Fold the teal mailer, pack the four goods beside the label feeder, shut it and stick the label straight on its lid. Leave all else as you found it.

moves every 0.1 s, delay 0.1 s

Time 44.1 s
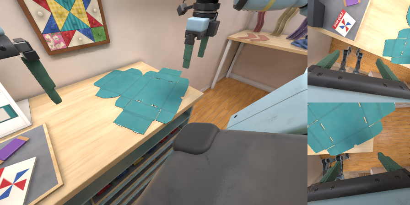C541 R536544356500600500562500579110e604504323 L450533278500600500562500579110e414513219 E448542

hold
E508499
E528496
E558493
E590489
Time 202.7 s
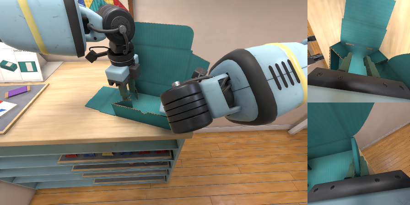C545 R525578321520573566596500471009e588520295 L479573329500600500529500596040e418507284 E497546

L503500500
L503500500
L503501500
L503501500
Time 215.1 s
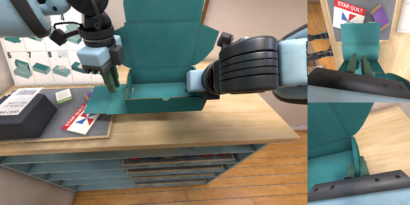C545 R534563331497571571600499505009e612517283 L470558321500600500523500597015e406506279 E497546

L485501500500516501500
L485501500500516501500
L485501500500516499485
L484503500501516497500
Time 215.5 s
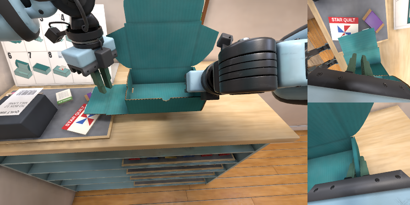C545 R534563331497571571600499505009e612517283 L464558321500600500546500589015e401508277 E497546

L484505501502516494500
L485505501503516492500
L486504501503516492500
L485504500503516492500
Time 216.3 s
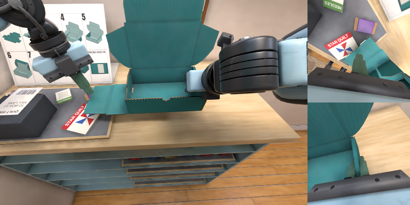C545 R534562331497571571600499505009e612517283 L451561321521598503580481557000e383518268 E497546

L487505499503516492500
L491507500504515492500
L496510500505514492500
L499511500506514491500
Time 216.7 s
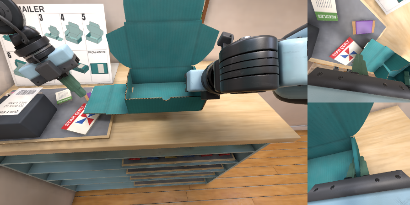C545 R534562331497571571600499505009e612517283 L445563321533594502588468535000e376525263 E497546

L498511500507514491500
L498511499507514491500
L499510499506513492500
L500506500504508495500
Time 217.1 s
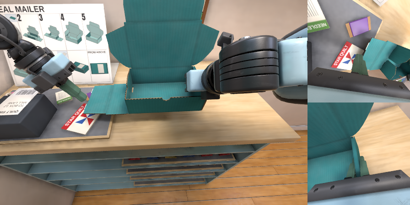C545 R534562331497571571600499505009e612517283 L445568321546589503588454512000e372532259 E497546

hold
L500500500
hold
hold
hold
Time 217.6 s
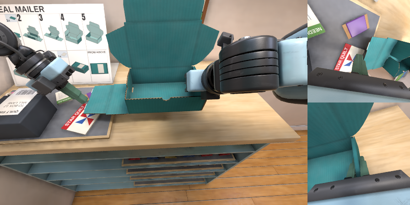C545 R534562331497571571600499505009e612517283 L445570321550587503587450504000e371534258 E497546

L500499500
L500499499
hold
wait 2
L503504501500500497500
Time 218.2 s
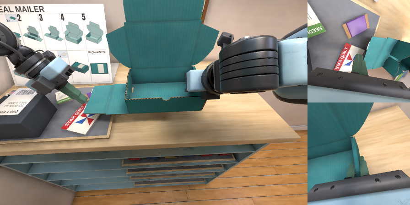C545 R534562331497571571600499505009e612517283 L444570320550587503587450504000e371534258 E497546

L506508501500500495500e499503499
L507509501500500494500
L507508500500500495500
L506506500500500497500
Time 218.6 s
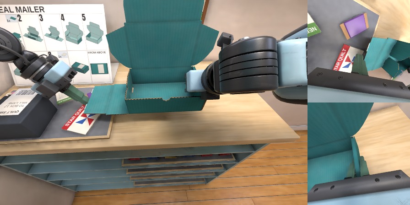C545 R534563331497571571600499505009e612517283 L447572321555584503583445504000e370535258 E497546

L505501500
L505498500
R500500500 L505497500
R500503500 L504495500
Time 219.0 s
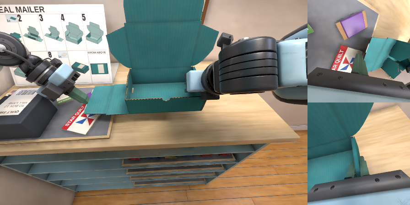C545 R534563331497571571600499505009e612517283 L449573321557582503582443504000e371536258 E497546

R499506500 L503493500
R499509500 L503492500
R499510499499500501500 L503492500
R499511499 L504492500
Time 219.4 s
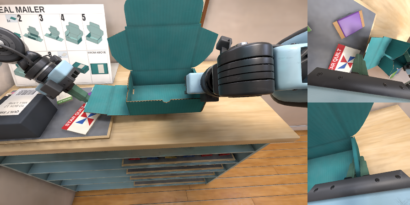C545 R534565331498570571600498505009e612519283 L450571321557582503582443504000e371535259 E497546

R498511499 L505493500
R499512499 L505495500
R499512499 L505496500
R499512500499499500500 L507496500500500499500
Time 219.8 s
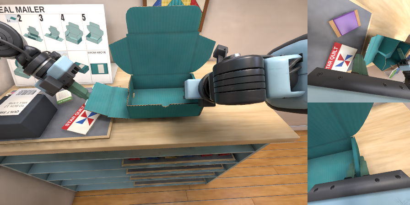C545 R534570331498571570600499504009e611521284 L451568321557582503582443504000e372534260 E497546

R500511500 L509496500
R500510500 L509497501500500499500
R500510499 L509496501500500499500
R499508500e498500501 L509495500500500498500
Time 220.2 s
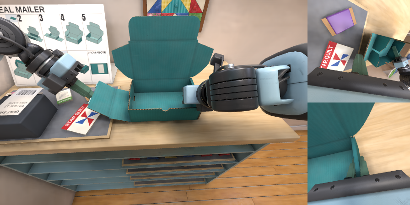C545 R534575331497572570600499504009e611524285 L454566321558581503581442504000e373534262 E497546

R499505500 L509493500500500497500
R499502500 L510492500
R500503499 L510493501500500498500
L507496501
